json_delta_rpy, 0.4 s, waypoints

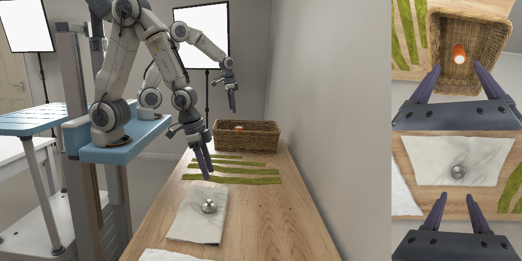R 620 -226 1024, 30 -4 -95, 11 99 0, 44. L 669 399 1104, 15 4 -99, -23 97 1, 76. Camera 713 -944 1374, -18 94 -28, 98 18 -1

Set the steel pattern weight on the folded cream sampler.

{"right": {"position": {"x": 0.2, "y": 0.0, "z": 29.5}, "rotation": {"roll": -0.2, "pitch": -0.2, "yaw": 0.8}}, "left": {"position": {"x": 0.1, "y": -0.1, "z": 0.0}}}
